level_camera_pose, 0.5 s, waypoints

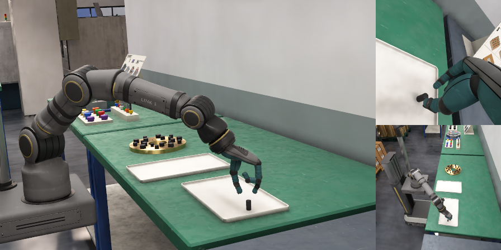R 118 386 1098, 0 100 0, 99 0 -12, 12, tips 13 22 105, 13 57 106, 5 36 62. Base. Camera 441, -1 20 98, 100 5 0
R529596524500600500599500488012t500500500i500500500m500500500 B500500500

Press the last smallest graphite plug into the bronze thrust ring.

R530603524501600500599499488012i500499500
